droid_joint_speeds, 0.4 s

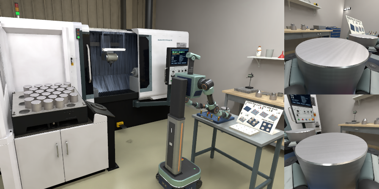R joints 20 0 51 108 -48 -27, 670 -71 116, 71 71 0, 71 -71 1, 77, tips 0 -50 144, 12 44 146, -12 44 146. L joints 21 -2 48 109 -48 -29, 671 56 114, 71 -71 1, -71 -71 0, 77, tips 0 51 145, 12 -44 146, -12 -43 146. Torso joints 811. Base. Camera -1526 -1540 926, 51 82 -25, 85 -52 2

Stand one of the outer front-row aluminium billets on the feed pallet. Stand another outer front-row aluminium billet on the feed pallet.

[0.01, 0.00, 0.02, 0.00, 0.00, 0.02, 0.51, 0.000, 0.000, 0.000, 0.000, 0.000, 0.000, 0.000, 0.000, 0.000, 0.00, 0.00, 0.03, -0.02, 0.01, 0.04, 0.51, 0.000, 0.000, 0.000, 0.000, 0.000, 0.000, 0.000, 0.000, 0.000, -0.001, 0.000, 0.000, 0.000]
